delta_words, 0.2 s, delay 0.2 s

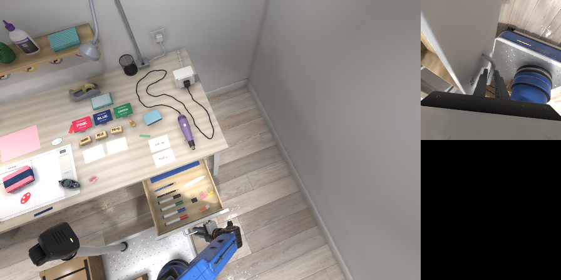R -82 1426 1, -66 74 10, 34 41 -85, 18. Camera 1471, 0 94 35, 100 0 0

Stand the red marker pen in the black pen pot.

R right 5 up 5 near 3 tipnear 1 open 6
